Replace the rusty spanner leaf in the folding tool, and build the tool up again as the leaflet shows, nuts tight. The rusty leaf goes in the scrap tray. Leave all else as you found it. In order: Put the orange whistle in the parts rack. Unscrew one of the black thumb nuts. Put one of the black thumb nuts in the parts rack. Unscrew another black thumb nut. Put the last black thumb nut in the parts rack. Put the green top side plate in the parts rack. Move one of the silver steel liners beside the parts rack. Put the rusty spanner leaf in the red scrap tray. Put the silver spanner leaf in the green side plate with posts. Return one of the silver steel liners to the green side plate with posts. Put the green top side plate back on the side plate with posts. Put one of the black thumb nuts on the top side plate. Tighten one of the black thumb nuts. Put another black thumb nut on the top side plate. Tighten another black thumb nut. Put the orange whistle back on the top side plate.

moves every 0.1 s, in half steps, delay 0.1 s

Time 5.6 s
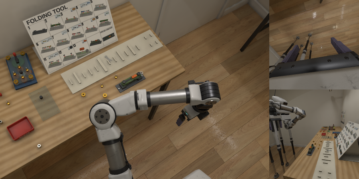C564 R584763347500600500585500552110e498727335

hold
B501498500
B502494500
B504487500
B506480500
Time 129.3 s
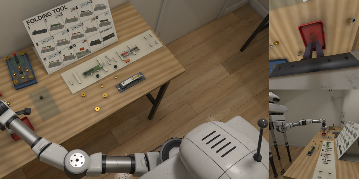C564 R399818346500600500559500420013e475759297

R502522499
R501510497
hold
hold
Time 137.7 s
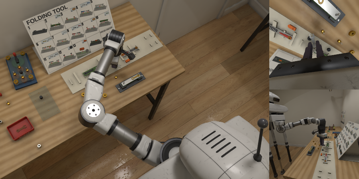C564 R510809426500600500501500400013e483747337

R552486424499422498500
R537494442499440498500
R525504460497458499500
R513512480497478499500
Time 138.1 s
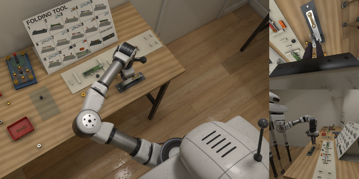C564 R519807413500600501547501412013e482742329

R506516493
R502512499
hold
hold
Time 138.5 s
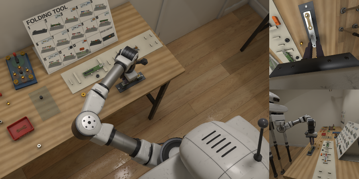C564 R520809410500600499556499417013e482742328

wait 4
R499502503
R497504503
R498506501
R500504500
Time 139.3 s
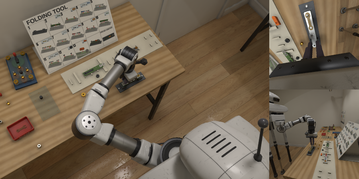C564 R520810410500600499556499417013e482742328

R500502500
R501502502
R498504501
hold
R497506499
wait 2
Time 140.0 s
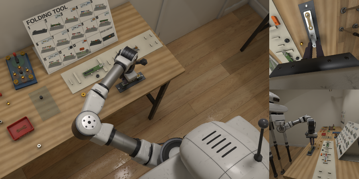C564 R520811410500600499556499417013e482743328

R500502500
hold
hold
hold
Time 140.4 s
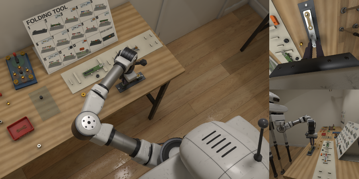C564 R520811410500600499556499417013e482743328

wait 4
R500502500
R500504500
R502506499
hold
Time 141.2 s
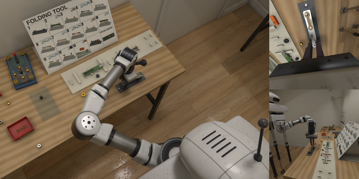C564 R520812410500600499556499417013e481743328

R500504500
R497504503
R500502500
hold
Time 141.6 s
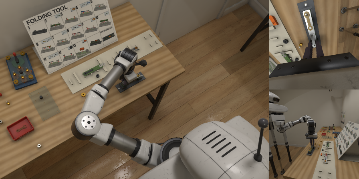C564 R520812410500600499556499417013e481743329

R500500500
R499500503
R500502500
R501502497
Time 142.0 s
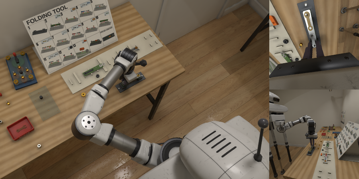C564 R520813410500600499556499417013e481743329

hold
R501500502
R503500501
R504500499
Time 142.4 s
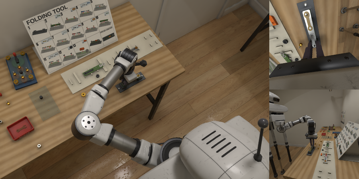C564 R520813410500600499556499417013e481743329

hold
R502502499
R500504500
R500506500
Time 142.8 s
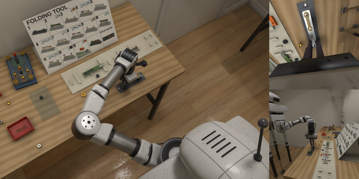C564 R520813410500600499556500417013e481743329

hold
hold
hold
R500504500
R498508501
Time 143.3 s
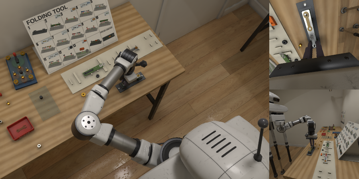C564 R520814410500600499556499417013e481744329

R499510503
R499508503
hold
hold
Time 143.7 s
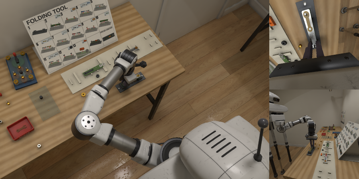C564 R520815410500600499556499417013e481744329

R498504501500500500515
R498504501500500500509
hold
hold
R500500500
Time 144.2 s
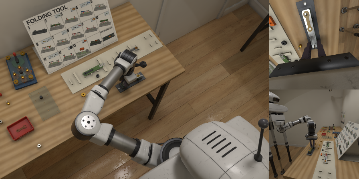C564 R520816410500600499556499417022e481745329

hold
hold
hold
R500488500
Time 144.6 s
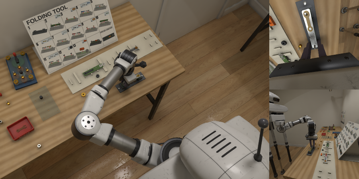C564 R520816410500600499556499417022e481745329

R501476502500500500507
R501466514
R504462533
R508472559
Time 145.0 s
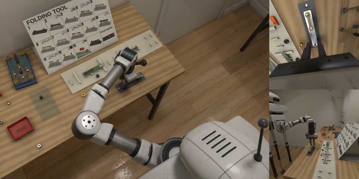C564 R520810412500600499556499417026e483742331

R512486584
R513496603e535520589
R513498613
R515500619
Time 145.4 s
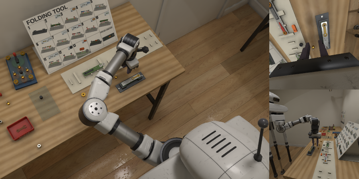C564 R522807428500600499556499417029e488743344

R519502619
R518502605
R512502585
R503516557
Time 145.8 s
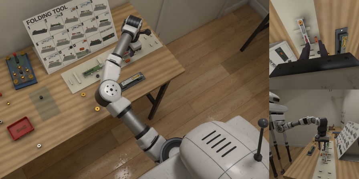C564 R526807455501600499556498417029e505749369

R497530531
R497534514
R500530504
R500518500
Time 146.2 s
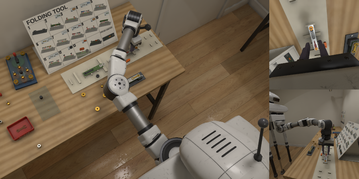C564 R526812461500600499556499417029e508752372

hold
hold
hold
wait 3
R502506499
